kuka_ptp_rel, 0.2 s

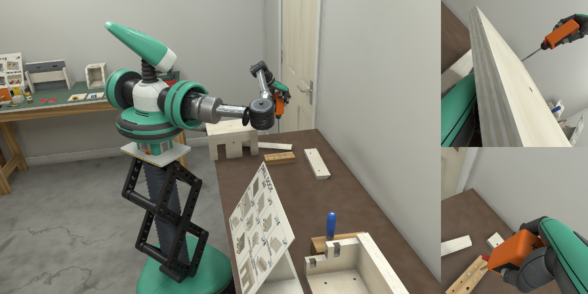R joints 76 78 -61 119 -121 89 -113, 469 -356 310, 1 0 -100, 86 -51 0, 36, tips 15 23 124, 24 73 125, 7 74 126, -10 43 56, -22 41 51. L joints 35 5 -47 44 133 -74 -21, 404 -112 103, -70 -70 12, -71 71 -2, 13, tips 14 -30 124, 22 -58 125, 3 -58 125, -13 -59 122, -27 -57 109. Torso joints 355. Base. Camera -924 -1190 971, 66 58 -48, 63 -78 -8

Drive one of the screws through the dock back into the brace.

R: PTP_REL {A1 -0.02, A2 -0.01, A3 -0.02, A4 -0.10, A5 0.00, A6 -0.07, A7 -0.06}
R: GRIP(20.9)
L: PTP_REL {A1 -0.30, A2 0.52, A3 -0.30, A4 1.54, A5 -0.62, A6 1.18, A7 0.38}
L: GRIP(0.0)
